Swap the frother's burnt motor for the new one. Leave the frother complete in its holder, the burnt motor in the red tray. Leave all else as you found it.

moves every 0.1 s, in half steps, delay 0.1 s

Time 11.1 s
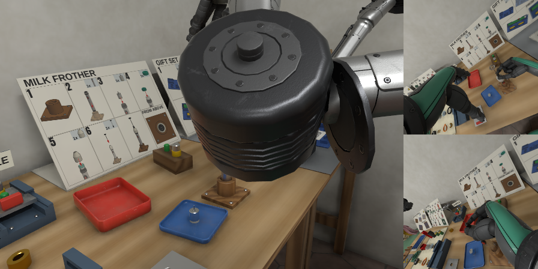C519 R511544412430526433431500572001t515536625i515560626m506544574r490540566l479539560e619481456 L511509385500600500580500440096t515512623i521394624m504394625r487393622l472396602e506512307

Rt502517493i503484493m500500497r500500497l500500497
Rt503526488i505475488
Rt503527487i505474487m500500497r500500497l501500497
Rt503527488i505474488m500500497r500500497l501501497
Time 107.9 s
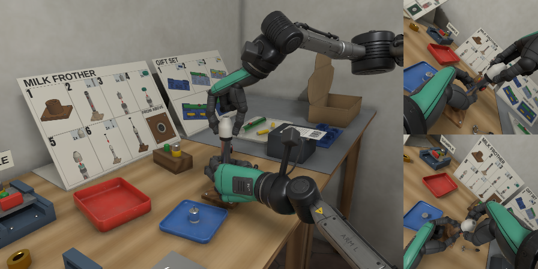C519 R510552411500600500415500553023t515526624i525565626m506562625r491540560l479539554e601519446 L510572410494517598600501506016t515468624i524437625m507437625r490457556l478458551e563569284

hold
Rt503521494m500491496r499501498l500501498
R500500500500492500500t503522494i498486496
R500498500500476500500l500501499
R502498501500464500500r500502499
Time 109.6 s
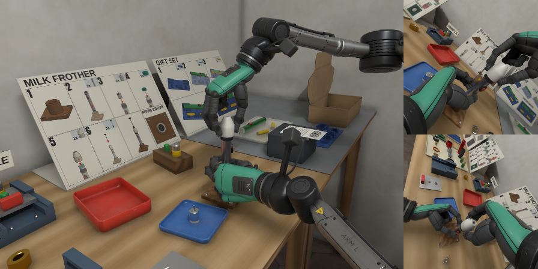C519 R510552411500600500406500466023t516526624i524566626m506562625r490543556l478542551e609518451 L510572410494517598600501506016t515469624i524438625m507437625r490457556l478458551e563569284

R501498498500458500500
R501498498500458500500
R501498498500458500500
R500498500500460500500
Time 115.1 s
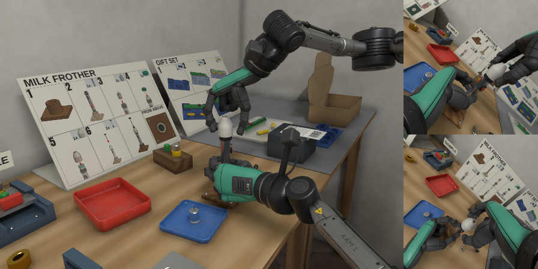C519 R510551410500600500412500548045t515517624i523577625m506577625r490540566l479539559e602517447 L510572410494517598600501505016t515468624i523437625m504438625r490457556l478458551e563570284

R503500502501468503500 L501508498499500502500
R502500501499466502500
R502500501501466503500e523496515 L500506500499500502500
R502500501501464503500
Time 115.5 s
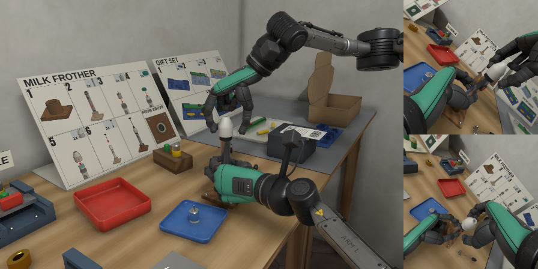C519 R511551410498600500404498527046t515516624i523577625m506577625r490540566l479539559e606517450 L510572410494517598600503505016t516468624i523437625m506437625r490457556l478458551e564570284

R503500502501464503500 L503506499499500502500
R502500501499464502500
R503500499501464503500 L504506500498500503500
R502500501501464503500 L504504500
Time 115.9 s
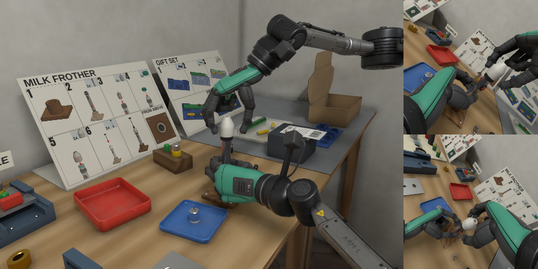C519 R511551411496600500400496502046t515516624i523577625m506577625r490540566l479539559e610517452 L510573410494517598600504505016t516468624i523437625m506437625r490457556l478458551e565570284

R502502501501466503500 L506504501499498502500
R502500501499470502500 L507506499499500502500t503461480m499520491
R503500502499472502500 L509506500499500502500
R503500502499474502500 L509504500499500502500
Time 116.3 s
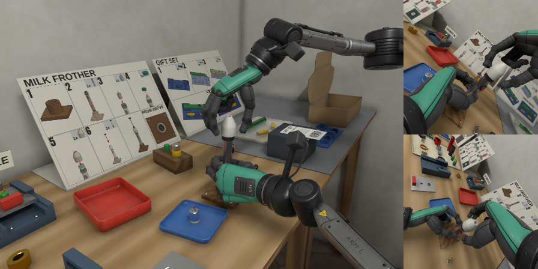C519 R512552411495600500402495479046t515516624i523577625m506577625r490540566l479539559e613517453 L511573410493517598600506506016t516468624i524437625m508437625r490457556l478458551e566570285

R502500501502482501500 L509504500m497521489
R502500501500492500500
hold
Lt502462480m495523488
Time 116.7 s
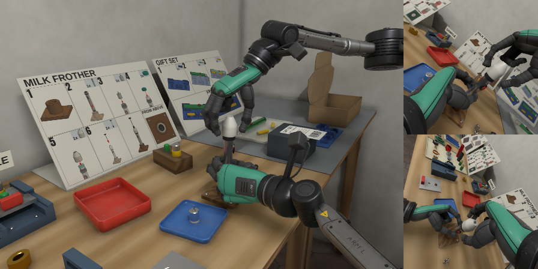C519 R512552411494600499405494469046t515516624i523577625m506577625r490540566l479539559e613518454 L511573410493518598600507506016t517467624i524436625m510437625r490457556l478458551e567570285

hold
hold
Lm498522489
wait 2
R501500498t500504500i500497500m500497500 L509506500
R501504498502500501500t500505500i500498500m500498500
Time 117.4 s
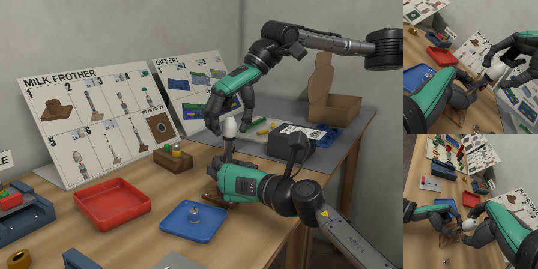C519 R512552411494600499405494469046t515516624i523577625m506577625r490540566l479539559e614518454 L511572410493517598600507506016t516467623i523436625m506436625r490457556l478458551e567570285

R501506498t501518497i499491499m500492498r500501498l500501498 L511506501
R501508498t500502500i500498500m500497500r499500500l500501500 L513504501
R501506498501500503500t501510498i500494499m500494499r500500499l500500499 Lt502463481m499522489e498500495
R499506497t500493501i501502500m500502501r500500501l500500501 L513506501i497523490
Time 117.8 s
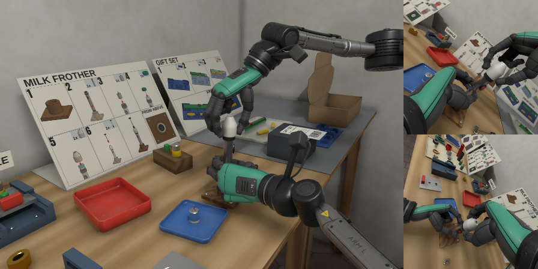C519 R512553411494600500405494469029t515526623i523571625m506571624r490540565l479539558e614518454 L511572410492517598600507507015t516466623i523436625m506436626r490457556l478458551e567571285

R500506500t500494501r500500501 L513506501
R498504499502500501500t499492501l500500501e499496502 L515506502
R500502500t500497501e499494502
Rt500501500 Lt503465482m502522489
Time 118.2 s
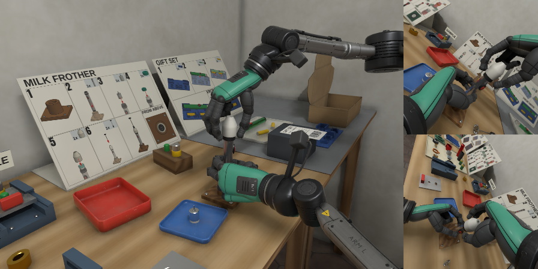C519 R511555410493600501405493469037t515520624i524572625m506573625r490540566l479539559e614519454 L511572410492517598599507507015t515466623i523435625m503435626r490457556l478458551e567571285

hold
hold
Lt502466482m499524488
L513504501
